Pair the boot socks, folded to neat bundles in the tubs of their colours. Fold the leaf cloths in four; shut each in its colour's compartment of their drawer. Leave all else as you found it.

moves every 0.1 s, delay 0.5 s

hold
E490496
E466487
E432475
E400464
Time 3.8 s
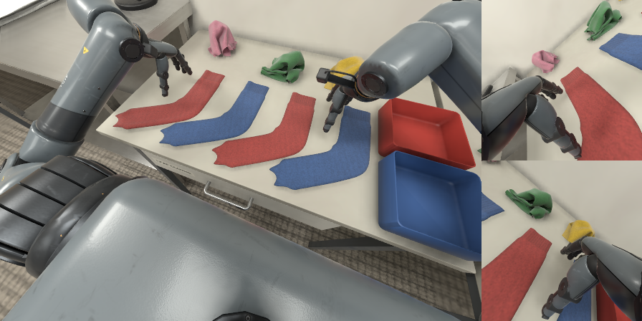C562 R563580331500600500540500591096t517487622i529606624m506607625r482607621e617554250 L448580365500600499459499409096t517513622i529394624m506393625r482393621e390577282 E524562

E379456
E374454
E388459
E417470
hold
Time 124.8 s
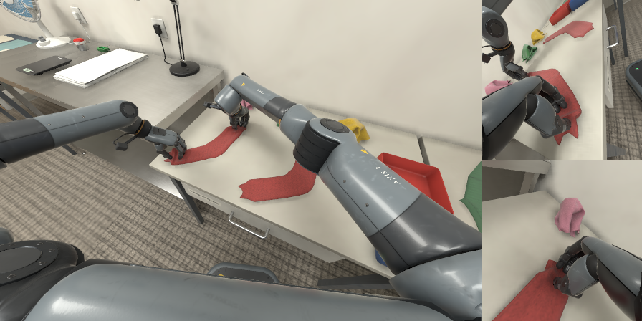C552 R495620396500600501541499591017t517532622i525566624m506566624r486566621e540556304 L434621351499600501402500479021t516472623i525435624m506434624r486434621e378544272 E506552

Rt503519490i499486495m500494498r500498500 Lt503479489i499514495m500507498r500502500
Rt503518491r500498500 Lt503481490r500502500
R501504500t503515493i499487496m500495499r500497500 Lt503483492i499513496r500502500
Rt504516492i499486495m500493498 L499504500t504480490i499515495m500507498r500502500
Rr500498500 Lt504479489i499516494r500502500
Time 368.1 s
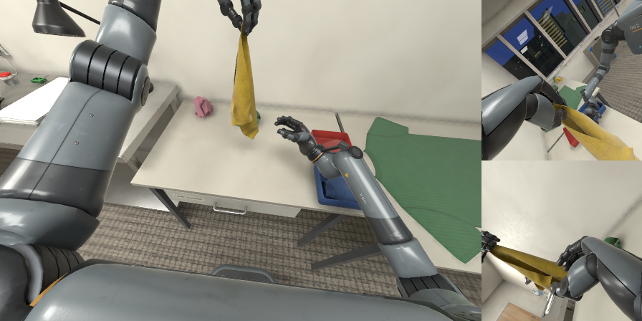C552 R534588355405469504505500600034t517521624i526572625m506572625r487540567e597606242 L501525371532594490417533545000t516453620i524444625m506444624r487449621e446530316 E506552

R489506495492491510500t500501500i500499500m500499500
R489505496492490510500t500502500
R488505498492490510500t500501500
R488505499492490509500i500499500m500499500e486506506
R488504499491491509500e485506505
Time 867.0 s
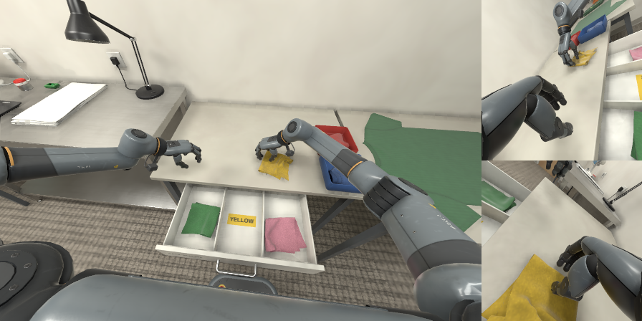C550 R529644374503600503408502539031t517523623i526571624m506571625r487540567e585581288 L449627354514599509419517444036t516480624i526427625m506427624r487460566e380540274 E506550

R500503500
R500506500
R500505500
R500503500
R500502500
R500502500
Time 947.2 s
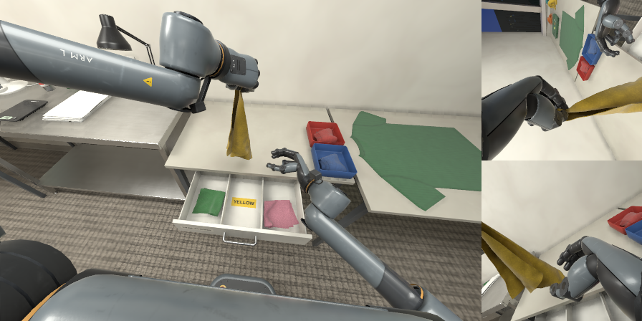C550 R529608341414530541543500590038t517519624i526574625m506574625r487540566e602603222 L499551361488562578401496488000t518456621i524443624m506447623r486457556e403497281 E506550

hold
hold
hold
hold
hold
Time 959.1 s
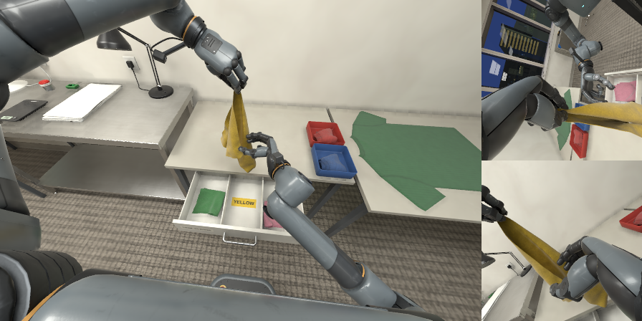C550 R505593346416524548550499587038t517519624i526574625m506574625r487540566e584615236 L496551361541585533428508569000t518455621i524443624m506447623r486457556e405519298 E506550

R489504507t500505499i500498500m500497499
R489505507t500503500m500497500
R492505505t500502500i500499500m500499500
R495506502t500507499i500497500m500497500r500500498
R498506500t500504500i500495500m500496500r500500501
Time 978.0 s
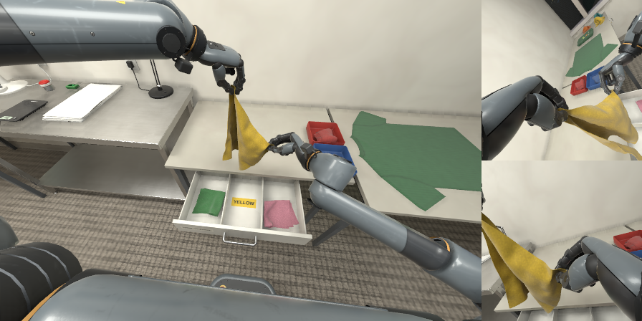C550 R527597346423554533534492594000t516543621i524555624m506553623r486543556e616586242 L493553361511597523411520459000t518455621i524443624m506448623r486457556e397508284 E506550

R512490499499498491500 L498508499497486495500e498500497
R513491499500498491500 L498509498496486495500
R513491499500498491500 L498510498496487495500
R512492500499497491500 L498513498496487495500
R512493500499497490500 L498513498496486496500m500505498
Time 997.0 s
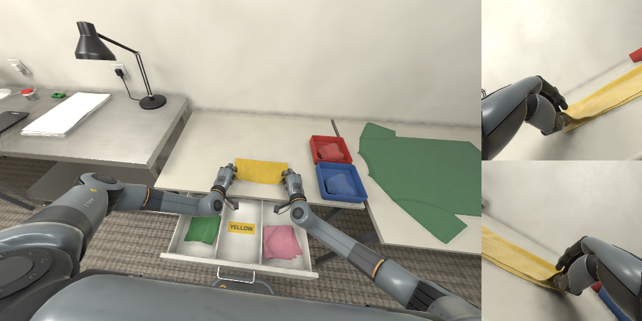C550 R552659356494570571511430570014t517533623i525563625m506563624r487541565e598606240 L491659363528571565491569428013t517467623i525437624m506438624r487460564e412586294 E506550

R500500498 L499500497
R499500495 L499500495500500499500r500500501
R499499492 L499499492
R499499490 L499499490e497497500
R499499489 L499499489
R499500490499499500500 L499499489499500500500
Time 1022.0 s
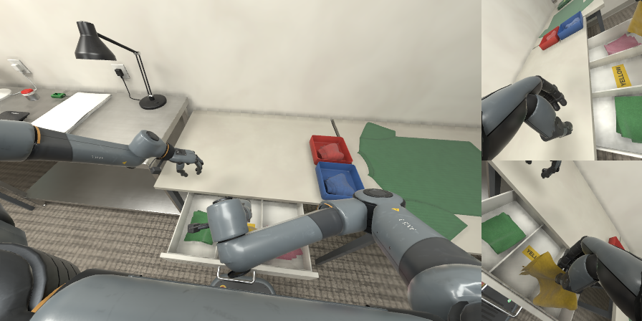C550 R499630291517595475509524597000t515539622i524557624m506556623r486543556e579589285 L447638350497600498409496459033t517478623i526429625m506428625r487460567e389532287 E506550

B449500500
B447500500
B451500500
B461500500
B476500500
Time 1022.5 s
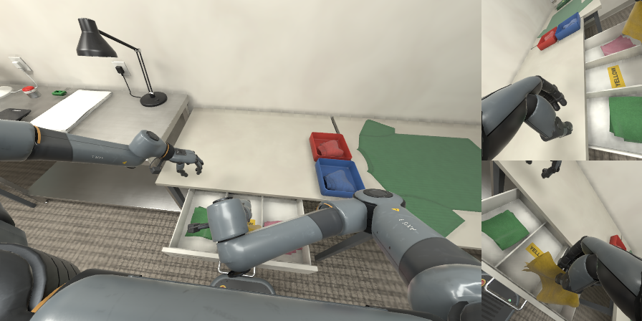C550 R499630290517595474509525596000t515539622i524557624m506556623r486543556e579589285 L447639348497600497409496459033t517478623i526429625m506428625r487460567e389531287 E506550

hold
hold
hold
hold
hold
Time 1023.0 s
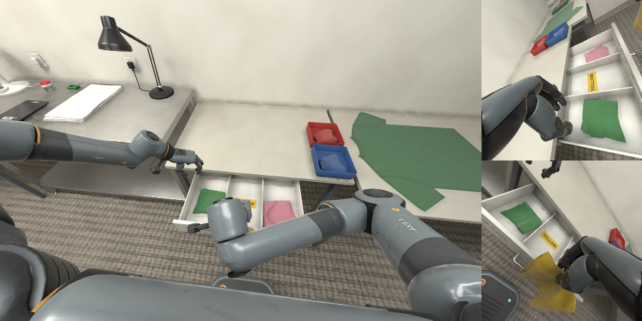C550 R499630291517595475509524597000t515539622i524557624m506556623r486543556e579589288 L447638350497600499409497459033t517478623i526429625m506428625r487460567e390532290 E506550

hold
hold
hold
hold
hold
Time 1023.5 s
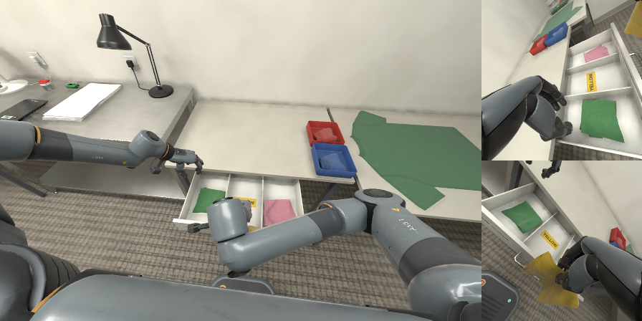C550 R499630290517595475509524597000t515539622i524557624m506556623r486543556e579589285 L447638349497600498409496459033t517478623i526429625m506428625r487460567e389532287 E506550

hold
hold
hold
hold
hold
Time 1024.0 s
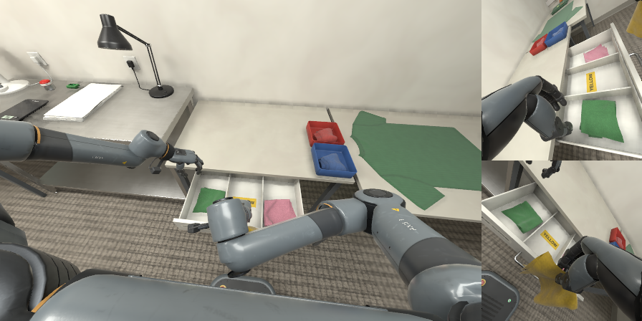C550 R499630290517595475509524597000t515539622i524557624m506556623r486543556e579589285 L447638349497600498409496459033t517478623i526429625m506428625r487460567e389532287 E506550

hold
hold
hold
hold
hold
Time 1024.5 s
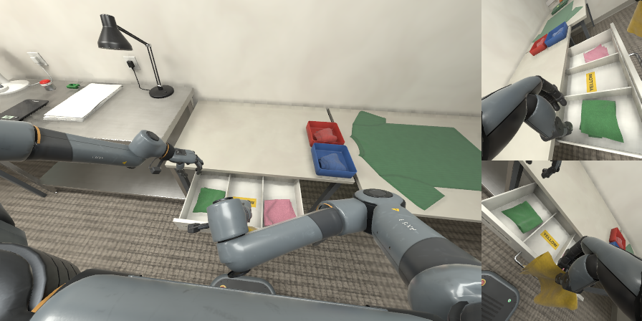C550 R499630291517595475509524597000t515539622i524557624m506556623r486543556e579589285 L447638349497600498409496459033t517478623i526429625m506428625r487460567e389532287 E506550

hold
hold
hold
hold
hold
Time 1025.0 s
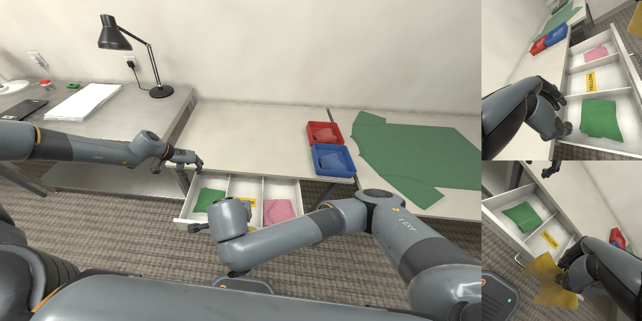C550 R499630291517595475509524597000t515539622i524557624m506556623r486543556e579589285 L447638350497600498409496459033t517478623i526429625m506428625r487460567e389532287 E506550

hold
hold
R500503499499500500500e501497502
R500507499498500500500e501494504
R500511499497500500500e502491506
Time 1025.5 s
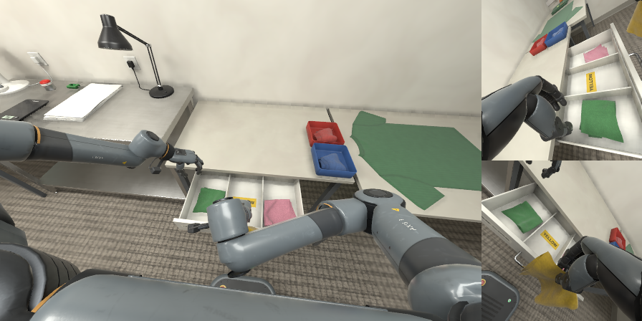C550 R499630291517595475509524597000t515539622i524557624m506556623r486543556e579589285 L447638350497600498409496459033t517478623i526429625m506428625r487460567e389532287 E506550

R499513498496500501500e502489507
R500514498495500501500e503488507
R501514500495501501500e503494503
R501515500496501501500
R500515499496500501500
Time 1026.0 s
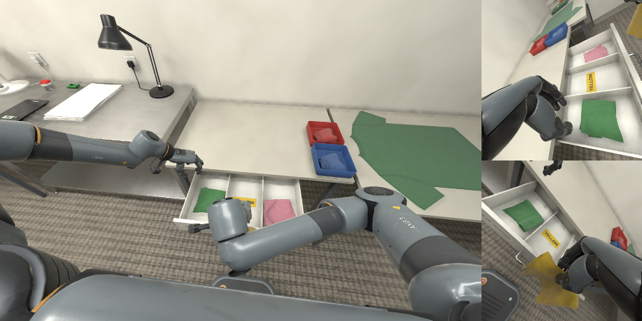C550 R499632290517595473509526596000t515539622i524557624m506556623r486543556e579588286 L447638350497600498409496459033t517478623i526429625m506428625r487460567e389532287 E506550

R500515500496500501500
R500515501496500500500
R500513501497500500500
R500511500498500501500
R500509500498500501500
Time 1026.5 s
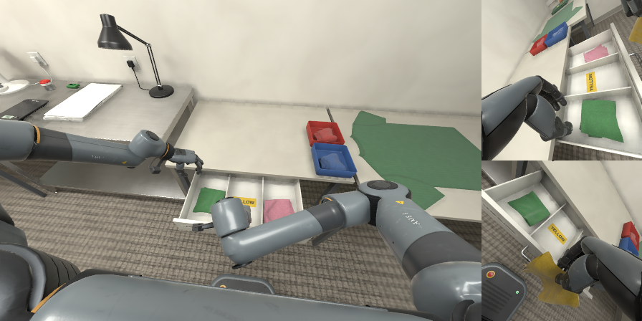C550 R499640289516592465510534594000t515539622i524557624m506556623r486543556e580584288 L447638350497600498409496459033t517478623i526429625m506428625r487460567e389532287 E506550

R500506500
R500503500499500500500
hold
hold
hold
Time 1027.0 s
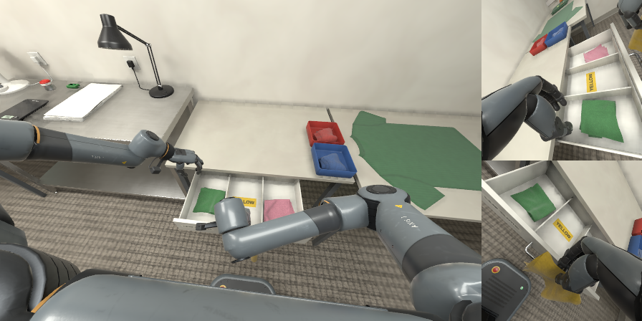C550 R499647290515590460509539591000t515539622i524557624m506556623r486543556e581586286 L447638350497600498409496459033t517478623i526429625m506428625r487460567e389532287 E506550

hold
hold
R500503501
R500507502
R500510504
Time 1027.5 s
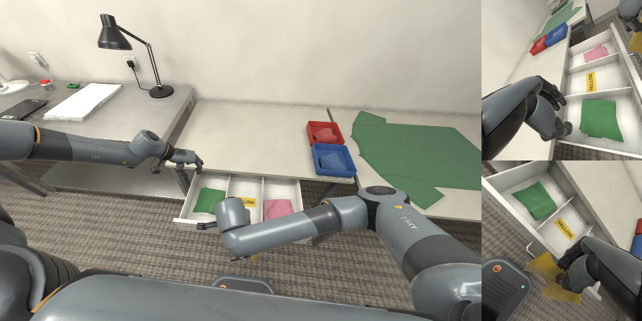C550 R499648290515590458509541591000t515539622i524557624m506556623r486543556e581587286 L447638350497600498409496459033t517478623i526429625m506428625r487460567e389532287 E506550

R500512505499500501500
R500512507
R501510507500501501500
R501508508
R501507509500501502500e502497501
R501506510501501502500
R502505511
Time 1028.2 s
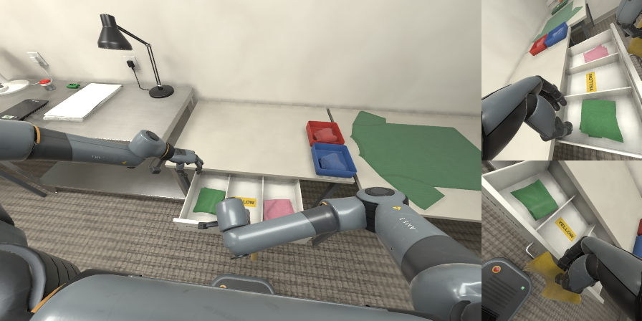C550 R499652291515590458509541591000t515539622i524557624m506556623r486543556e581588285 L447638350497600498409496459033t517478623i526429625m506428625r487460567e389532287 E506550

R501505512501500501500
R501504513502501502500
R502503513
R502503513501501501500i499483493
R502504513501500502500
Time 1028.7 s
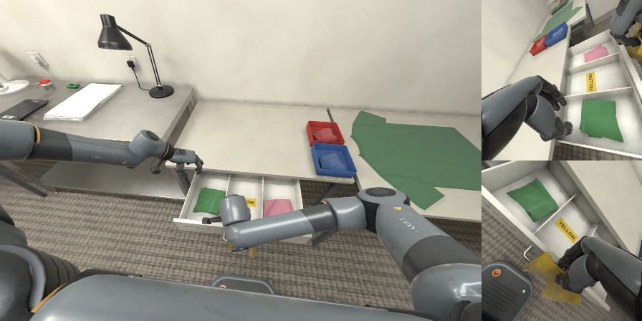C550 R499657296512590458509541591000t515539622i524557624m506556623r486543556e581587285 L447638350497600498409496459033t517478623i526429625m506428625r487460567e389532287 E506550

R502504513501500502500m500486493
R502504513501501501500t506530485
R501504513501501501500
R501504513
R502504512501500501500
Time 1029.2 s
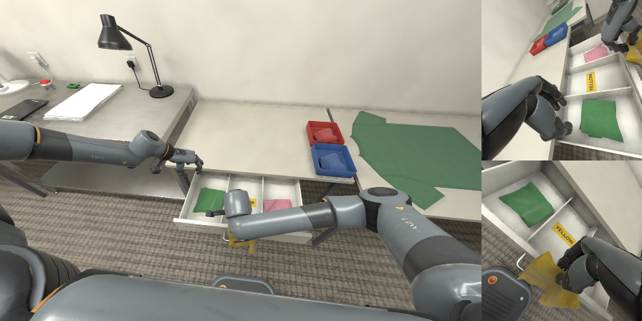C550 R500659303510591460509539591000t515539622i524556624m506556623r486543556e582587285 L447638350497600498409496459033t517478623i526429625m506428625r487460567e389532287 E506550

R502504512501501501500
R502503513501501501500
R502503513e499496503
R502503512501500501500
R501504512
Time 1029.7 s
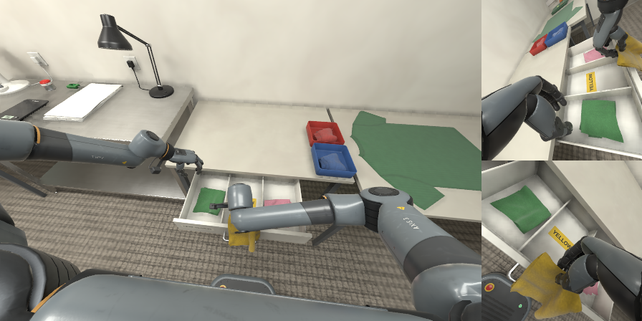C550 R500662310507592461509538592000t515539623i524556624m506555623r486543556e582587285 L447638350497600498409496459033t517478623i526429625m506428625r487460567e389532287 E506550

R502503513500501501500
R501503512500501502500
R501502510
R500502507501500501500
R501501505
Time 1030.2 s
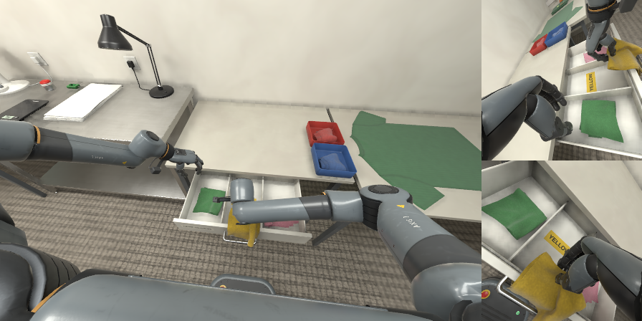C550 R501664317505592462509537592000t515539623i524556624m506555623r486543556e581586286 L447638350497600498409496459033t517478623i526429625m506428625r487460567e389532287 E506550

R501501502
R500500501
hold
hold
hold
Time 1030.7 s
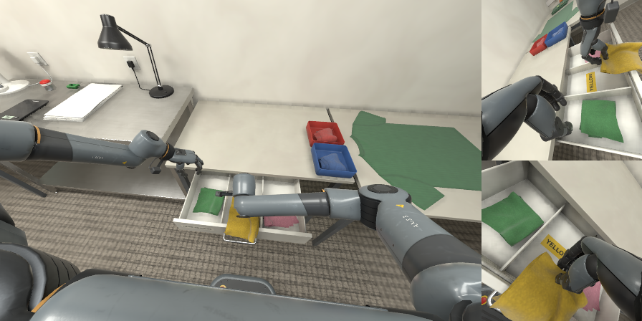C550 R502665323503593463509537592000t515539623i524556624m506555623r486543556e581586287 L447638350497600498409496459033t517478623i526429625m506428625r487460567e389532287 E506550

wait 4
R500501502
R500503505
R500505508
R501506510500501501500
R501507510
R500508509
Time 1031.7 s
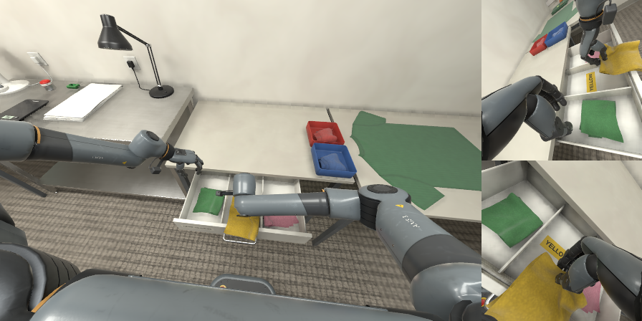C550 R502666323503593463509537593000t515539623i524556624m506555623r486543556e581586287 L447638350497600498409496459033t517478623i526429625m506428625r487460567e389532287 E506550

R500508508500500501500
R500509507
R501510507
R501510506
R500510506500501501500
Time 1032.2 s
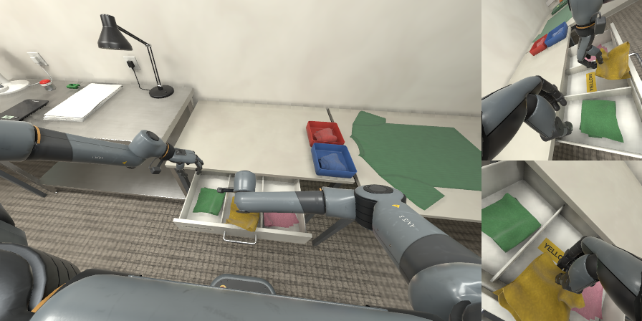C550 R502669328502593463509537592000t515539623i524556624m506555623r486543556e579587287 L447638350497600498409496459033t517478623i526429625m506428625r487460567e389532287 E506550

R500510506e495501501
R501510506e495501501
R500511505500500501500e495502500
R500512504
R500512504
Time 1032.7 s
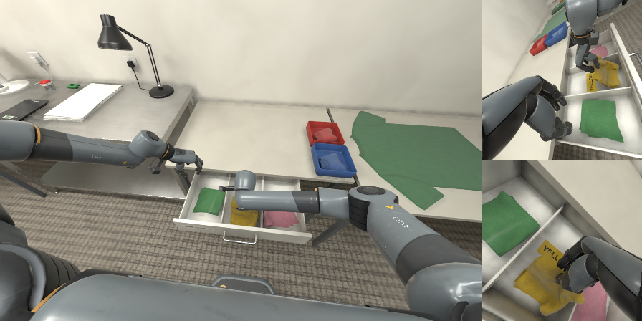C550 R502674332501593462509537592000t515539623i524556624m506555623r486543556e576588287 L447638350497600498409496459033t517478623i526429625m506428625r487460567e389532287 E506550

R500511504500501501500
R500511505
R501510506499500501500
R501509506499500501500
R501508508
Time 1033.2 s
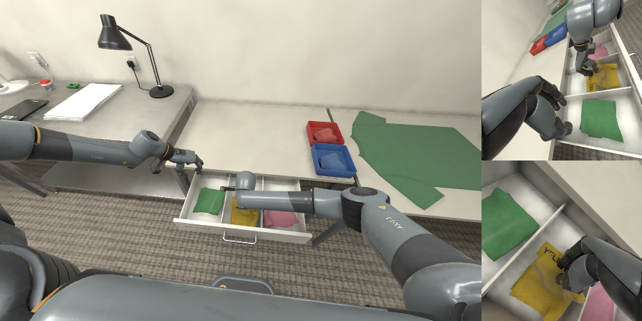C550 R502680335500593462509538592000t515539623i524556624m506555623r486543556e573590287 L447638350497600498409496459033t517478623i526429625m506428625r487460567e389532287 E506550

R501508509500501501500
R501508510
R502507511499500501500
R501505511
R501504511
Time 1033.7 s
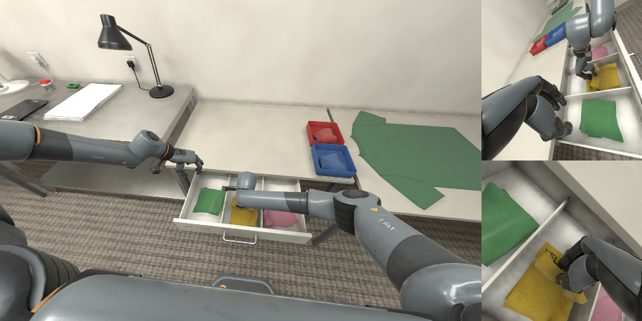C550 R502686338498592461509539592000t515539623i524556624m506555623r486543556e569592286 L447638350497600498409496459033t517478623i526429625m506428625r487460567e389532287 E506550

R501503511500500500500
R502503511
R501502511499500500500
R501501510
R500501508
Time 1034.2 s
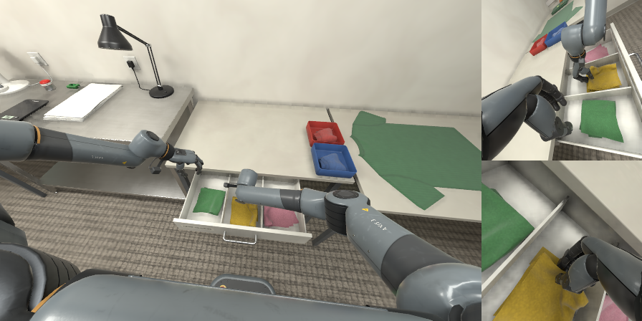C550 R503690343496591460509541591000t515539623i524556624m506555623r486543556e564593287 L447638350497600498409496459033t517478623i526429625m506428625r487460567e389532287 E506550

R501501505
R500500502
hold
hold
R500500500
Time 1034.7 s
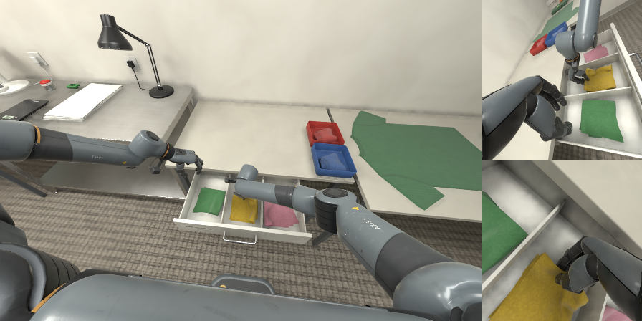C550 R504691349496591458509542590000t515539623i524556624m506555623r486543556e557592288 L447638350497600498409496459033t517478623i526429625m506428625r487460567e389532287 E506550

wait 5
R500499501501500500500t506529486m500487493
R500499501503500500500t504520492i499489496m500492496r500499503
R500499501505501500500t502501499i500502499m500503500r500500506
R501499501505501500500t502496501i500503500m500504501r500498509
R501499501504500500500t502489501i501509500m500510501r500498507
R500500501504500500500t501483501i501513501m500513501
